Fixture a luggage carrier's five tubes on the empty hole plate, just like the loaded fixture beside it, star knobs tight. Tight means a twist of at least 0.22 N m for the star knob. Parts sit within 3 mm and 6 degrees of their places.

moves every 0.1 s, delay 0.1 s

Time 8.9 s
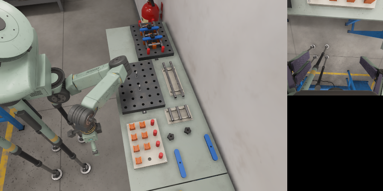C557 R445718328500600500525500403120e472685410

hold
B501498500
B502494499
B504488498
B506482498
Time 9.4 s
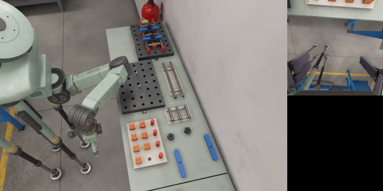C557 R446718326500600500525500403120e474685407

B507476497
B509471496
B510467496
B511464496
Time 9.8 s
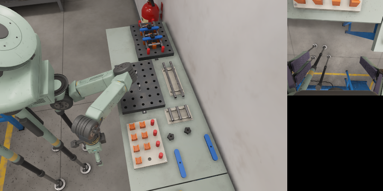C557 R451718315500600500524500403120e479685398

B512461495
B513460494
B513459494
B513459495
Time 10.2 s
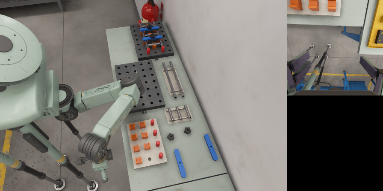C557 R460718298500600500522500403120e488685381

B513460495
B512463495
B511465495
B509468496
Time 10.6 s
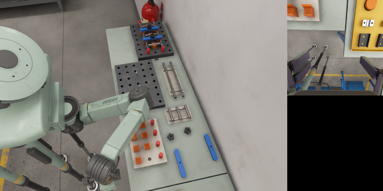C557 R469718279500600500521500402120e500685359

B508474497
B507479497
B505484498
B503490499
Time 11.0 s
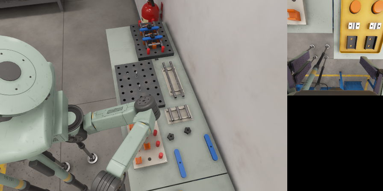C557 R474718269500600500520500402120e505685349

B501496500
hold
hold
hold
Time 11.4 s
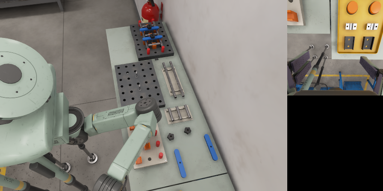C557 R474718268500600500520500402120e505685348

hold
R502500506500499500460
R504499514500497500460e495493519
R507499526500490500460e488485537
R510498536500483500460e486490547
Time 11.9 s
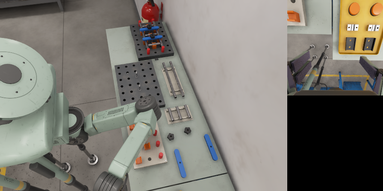C557 R475718272500600500524500403114e503682357

R512498544500478500460e484498552
R513499548500475501460
R514499550500473500460
R514498550500473500460
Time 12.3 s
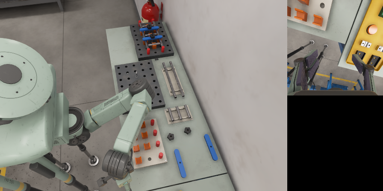C557 R480718289500600500551500414083e497682375

R514499551501473500467
R514500550501474501500e460499549
R515500551501473501500e451493548
R514500550501474500500e453498540
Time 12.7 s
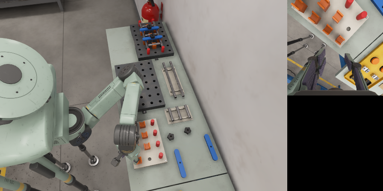C557 R487717314500600499584500446042e477683403

R514501550501474500500e455503535
R514502550501473500500e448495531
R514504550501473500500e447493526
R513504548501475500500
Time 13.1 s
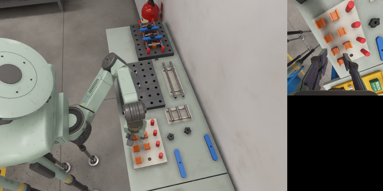C557 R492718334500600500598500479041e461684415

R512506542500478500500
R510507535500481500500
R507509526501487500500
R505511518501493499500
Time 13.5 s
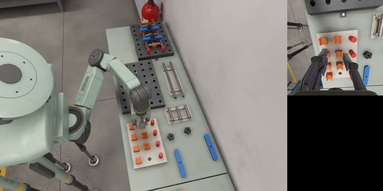C557 R497720352499600499599501513041e445686422

R503512509
R501510502
R500506499
hold
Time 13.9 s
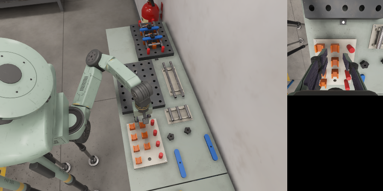C557 R499725357500600500598500519041e442689424

hold
hold
R500504501e495496500
R500508503e492494500
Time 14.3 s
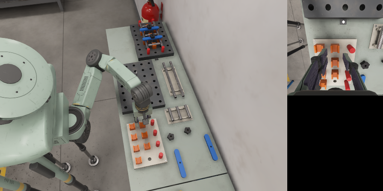C557 R499726357500600500598500519041e442689424

R499513504e489493500
R499516503e491498501
R500517502
R500518501
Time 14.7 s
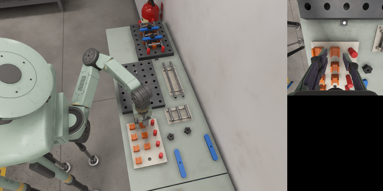C557 R498732359500600500598500519041e438687424

R500515500
R500512500
R500508500
R500505500
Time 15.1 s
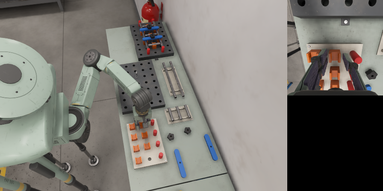C557 R499738359500600500598500519041e438690425

hold
hold
R500500500500500500460
hold
hold
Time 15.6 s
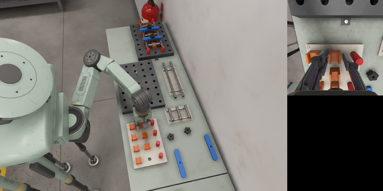C557 R499739359500600500598500519041e438691425

hold
hold
hold
hold
